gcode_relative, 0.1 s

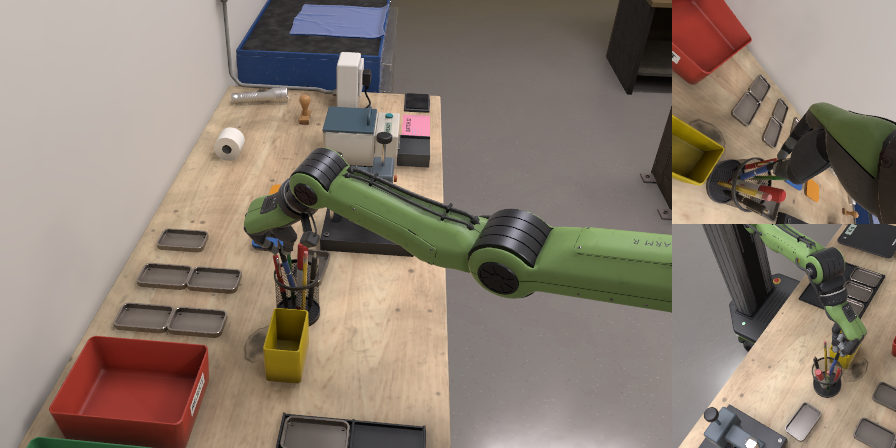R 697 -519 174, -12 -39 -91, 99 -15 -6, 0, tips 15 35 124, 16 55 125, 7 45 66, -10 42 59. Camera 501 381 869, 9 -81 -58, -99 -11 0

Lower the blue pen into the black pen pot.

G91 G1 X-0.2 Y-0.2 Z-7.2 A0.0 B0.0 C0.0 S0.5
